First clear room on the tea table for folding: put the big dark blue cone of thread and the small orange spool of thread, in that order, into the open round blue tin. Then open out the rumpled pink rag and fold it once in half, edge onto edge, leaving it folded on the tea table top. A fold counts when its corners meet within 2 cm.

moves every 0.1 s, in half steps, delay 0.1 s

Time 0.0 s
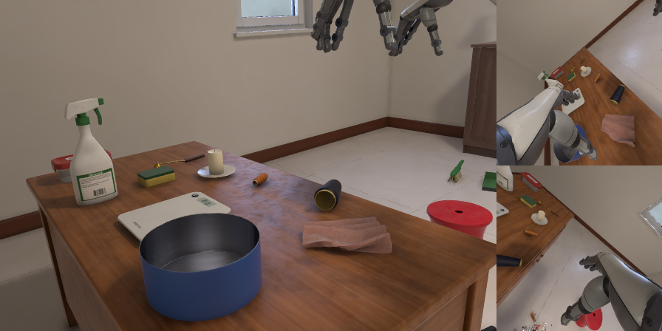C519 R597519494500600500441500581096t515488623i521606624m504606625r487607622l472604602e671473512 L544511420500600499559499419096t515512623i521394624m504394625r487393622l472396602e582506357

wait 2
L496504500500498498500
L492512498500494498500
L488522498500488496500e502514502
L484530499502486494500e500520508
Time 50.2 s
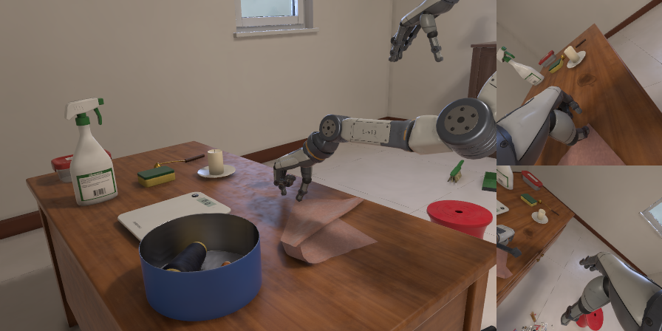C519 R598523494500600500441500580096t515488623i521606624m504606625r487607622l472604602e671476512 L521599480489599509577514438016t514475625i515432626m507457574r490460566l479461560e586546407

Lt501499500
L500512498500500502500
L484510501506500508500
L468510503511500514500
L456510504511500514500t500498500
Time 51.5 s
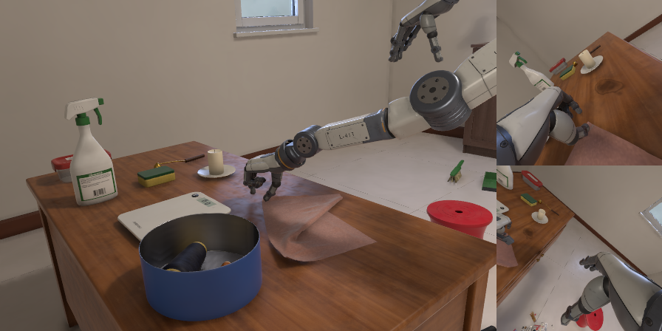C519 R598523494500600500441500581096t515488623i521606624m504606625r487607622l472604602e671476512 L502599482478596519574528439012t517472624i515432626m507457574r490460566l479461560e579536418

Lt496505501
Lt496506501
L502500494
L506480490t495507501
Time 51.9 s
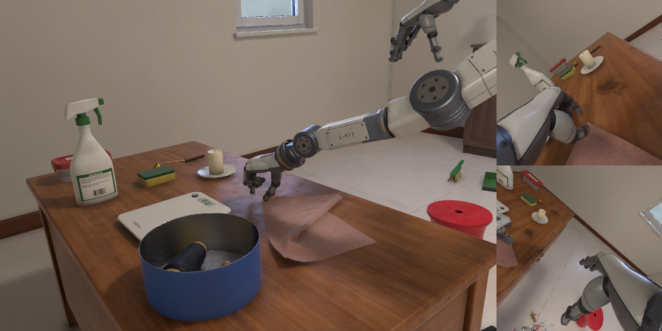C519 R598523494500600500441500580096t515488623i521606624m504606625r487607622l472604602e671476512 L502599482478596519574529439013t516472624i515432626m507457574r490460566l479461560e578536419

L515460479
L531458463498500498500t501500500
L548470446496502496500t503497500
L560482436496504494500
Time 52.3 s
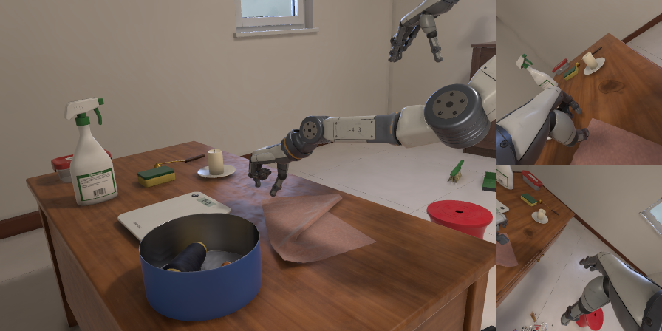C519 R597523494500600500441500580096t515488623i521606624m504606625r487607622l472604602e671476512 L507592475479596517575527439019t513478625i515432626m507457574r490460566l479461560e580540406

L569490427496504494500
L571494427494504492500
L573496425494504492500
L573496425494504492500
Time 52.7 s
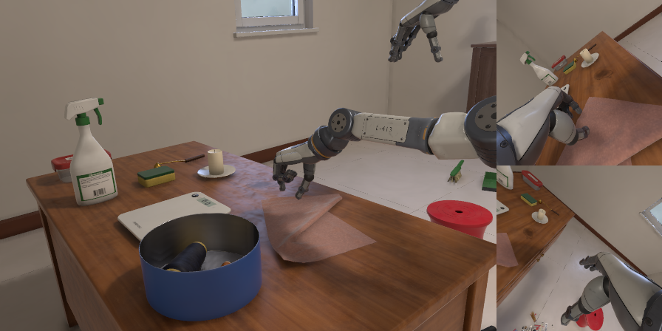C519 R597523494500600500441500580096t515488623i521606624m504606625r487607622l472604602e671476512 L521589459483598514574522437016t515475625i515432626m507457574r490460566l479461560e584542384

L573496423494504492500
L571498425496504492500
L571502423496504492500
L565506423496502494500
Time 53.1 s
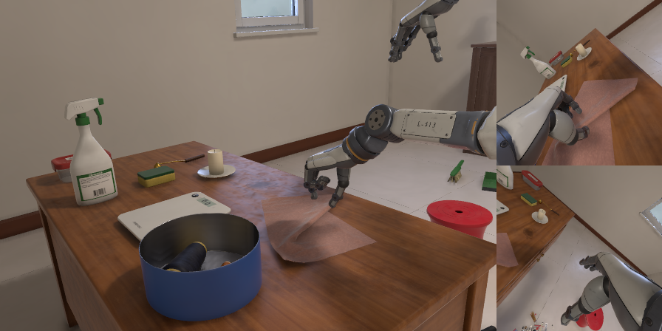C519 R597523494500600500441500580096t515488623i521606624m504606625r487607622l472604602e671476512 L537589442488599511574516434016t515475625i515432626m507457574r490460566l479461560e591536364

L555510430
L544512442
L528510461
L515506479
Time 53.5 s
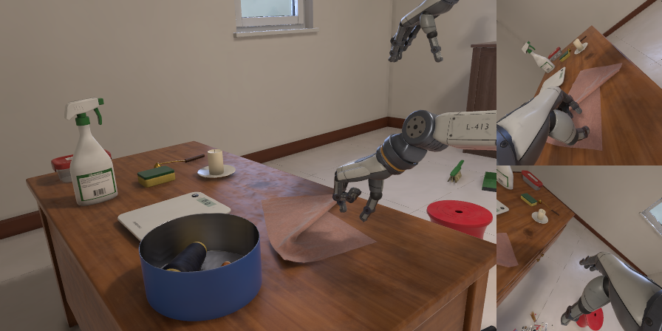C519 R597523494500600500441500580096t515488623i521606624m504606625r487607622l472604602e671476512 L547590428489599509574514434016t515475625i515432626m507457574r490460566l479461560e603530351

L506502494
hold
hold
L500518498500498498500
L500532496
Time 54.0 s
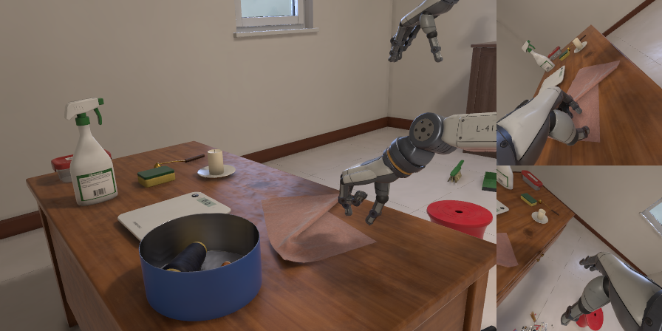C519 R597523494500600500441500581096t515488623i521606624m504606625r487607622l472604602e671476512 L549591427489599509574514434016t515475625i515432626m507457574r490460566l479461560e605530350

L500532498500498500500
L500526498
L500526498
L500526500
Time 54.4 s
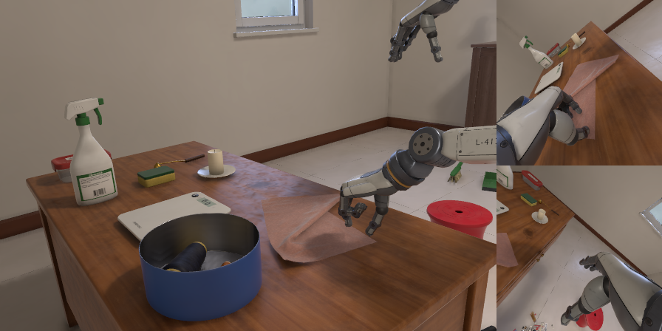C519 R597523494500600500441500580096t515488623i521606624m504606625r487607622l472604602e671476512 L549597426490599509575513435016t515475625i515432626m507457574r490460566l479461560e606533351

L500518500
Lt500499500
Lt501499500
hold
L502510494
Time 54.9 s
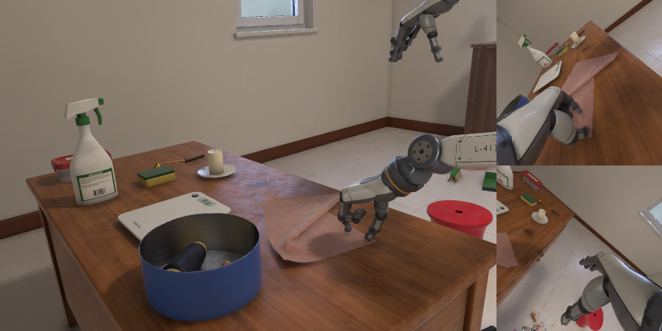C519 R598523494500600500441500580096t515488623i521606624m504606625r487607622l472604602e671476512 L549599426490599509575514435016t514475625i515432626m507457574r490460566l479461560e606534352

L507510480
L513508463500498500500
L514508451
L516506447500498500500t498505501
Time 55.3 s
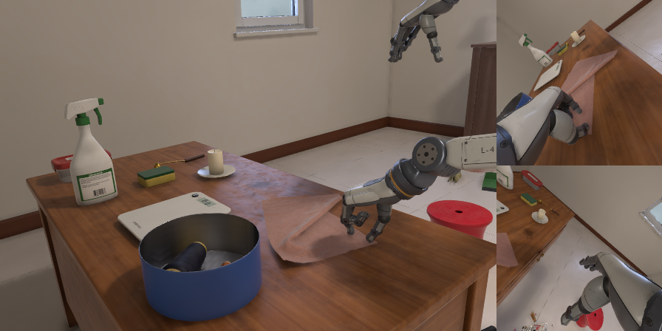C519 R597523494500600500441500580096t515488623i521606624m504606625r487607622l472604602e671476512 L550600423490599509575514435011t517470624i515432626m507457574r490460566l479461560e608532350

L514506445t498507501
L510506448
L508506450t497508501
L506506456t497508501
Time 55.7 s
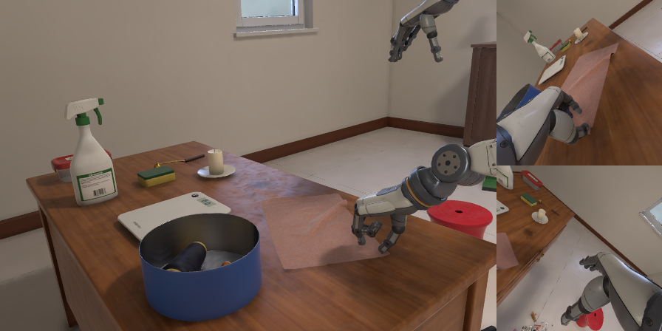C519 R597523494500600500441500580096t515488623i521606624m504606625r487607622l472604602e671476512 L552600412490599510575514436011t517471624i515432626m507457574r490460566l479461560e613526344

L505506470t497509501
hold
Lt497508501
Lt497508501
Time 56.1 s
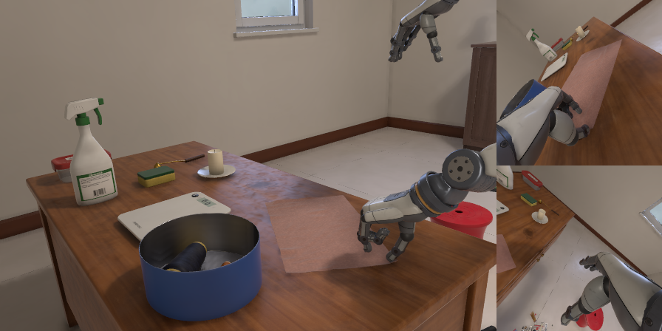C519 R597523494500600500441500581096t515488623i521606624m504606625r487607622l472604602e671476512 L553599406490599510576514436014t516473624i515432626m507457574r490460566l479461560e614522342

L502508496496500498500
L500506498492500490500t497509502
L500506500485500485500
L500506498490500488500
hold
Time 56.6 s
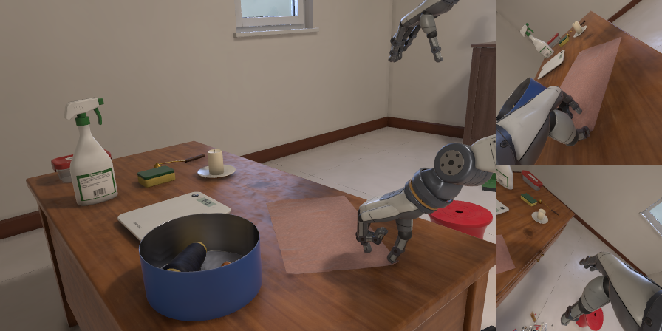C519 R597523494500600500441500580096t515488623i521606624m504606625r487607622l472604602e671476512 L553600406495600504576506435017t514476625i515432626m507457574r490460566l479461560e609520343

Lt499504500
Lt500503500
L502504498t501494500i501507500
L500504500t501493500
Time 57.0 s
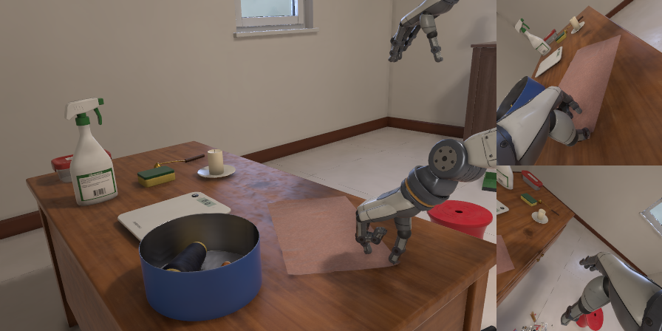C519 R597523494500600500441500580096t515488623i521606624m504606625r487607622l472604602e671476512 L553600406497600503576504435018t514478625i515432626m507457574r490460566l479461560e608519343

L496502502t501492499i500507499e504510502
L492502504t501491499i500507500e504518506
L492502506t501493499e502516506
L492500506i501506500e498510506
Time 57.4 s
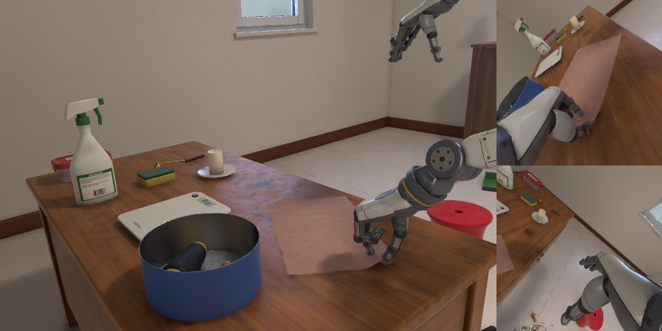C519 R597523494500600500441500580096t515488623i521606624m504606625r487607622l472604602e671476512 L552600407498600502576503435005t514469624i516441626m507457574r490460566l479461560e608520343

L494500506t500496500i501507499e496506504
L494500504t500496500i501506499
L496500504t500496500i501505499
Lt500495500i500504499
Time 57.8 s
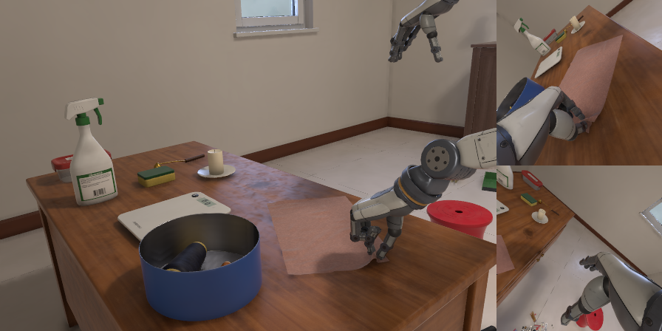C519 R597523494500600500441500580096t515488623i521606624m504606625r487607622l472604602e671477512 L551600408498600502576503435000t515465624i517449625m507457574r490460566l479461560e607522344

L498500500t500495500i500503499
Lt500494500
Lt500493500
Lt500491499
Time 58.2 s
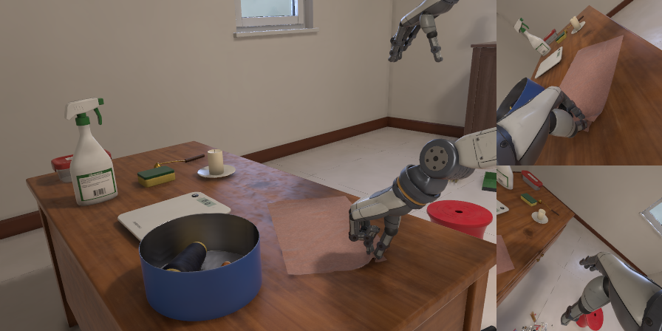C519 R597523494500600500441500580096t515488623i521606624m504606625r487607622l472604602e671476512 L550600408498600502576503435000t515463626i517448626m507457574r490460566l479461560e607522344

Lt501494498i501503499
Lt501490496i501508497m500500498r500499499l500500499
Lt501487495i502511496m500500497r500500497l501500497
Lm500500497
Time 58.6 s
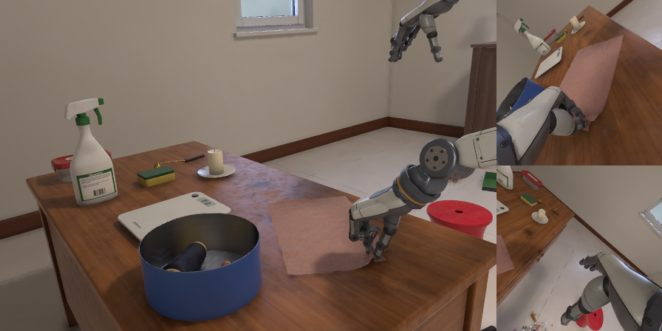C519 R597523494500600500441500580096t515488623i521606624m504606625r487607622l472604602e671476512 L550600408498600502576503435000t515462625i516448626m507457573r490460565l479461559e607522344

Lm500500497r500500497l501499497
Lm500500497r500500497l501500497
Lm500500497l500500498
Lm500500497r499500497l500500498
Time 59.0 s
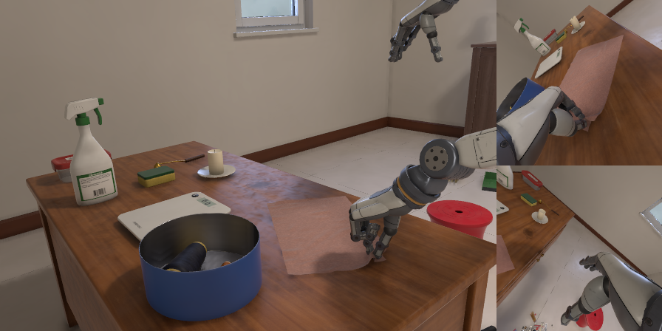C519 R597523494500600500441500580096t515488623i521606624m504606625r487607622l472604602e671476512 L550600408497600502576503435000t515461625i517448626m507456569r491460561l480461555e607522344

Lm500500497l500500498
L500500502m500500497r500499497l500499498
L496490508498500498500m500500497r500499498l500499498
L491474518496500494500e488504506
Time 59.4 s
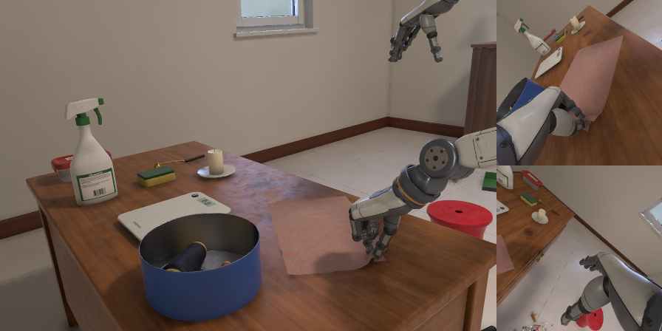C519 R597523494500600500441500580096t515488623i521606624m504606625r487607622l472604602e671476512 L550600408498600502576503435000t515461625i517448626m507456565r490460558l479460553e607522344

L475468531m500499498r500499499l500499499e477510515
L460474540498500498500l500499499e457506524
L455482538m500499499r500499499
L461486534r499499499
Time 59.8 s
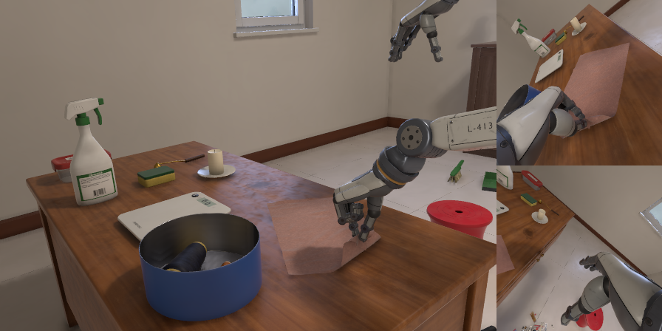C519 R597523494500600500441500581096t515488623i521606624m504606625r487607622l472604602e671476512 L544594415500600500576500435000t515461625i517448626m507455563r490459557l478459551e601523348

L475492521r499499499
L488498508r500499499
hold
Lr500499500
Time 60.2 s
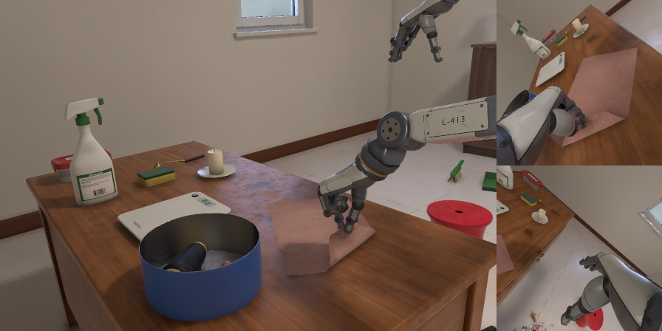C519 R597523494500600500441500580096t515488623i521606624m504606625r487607622l472604602e671476512 L540593419500600500576499435000t515461625i517448626m507455563r490457556l478458551e595522351

hold
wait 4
L485502517
L467506533
L454506544
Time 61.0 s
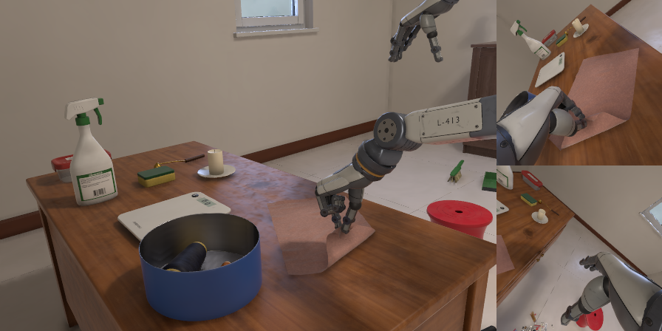C519 R597523494500600500441500581096t515488623i521606624m504606625r487607622l472604602e671476512 L537593422500600500576500435000t515461625i517448626m507455563r490457556l478458551e593523352

L452506544
L452506548
L456508548500504500500
L466508549500514500500
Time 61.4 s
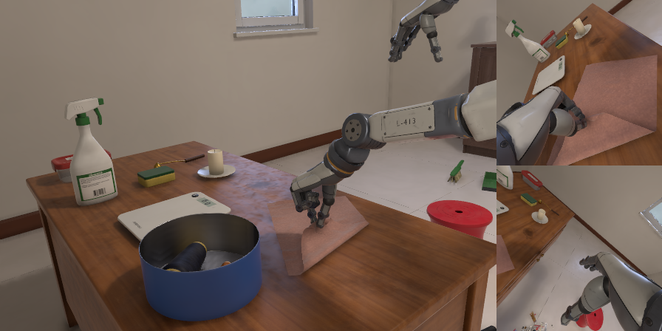C519 R597523494500600500441500581096t515488623i521606624m504606625r487607622l472604602e671476512 L528595432501600499576499435000t515461625i517448626m507455563r490457556l478458551e584525363

L478506551502522500500
L490504546502524502500
L496502540500524502500
L499504538500528500500
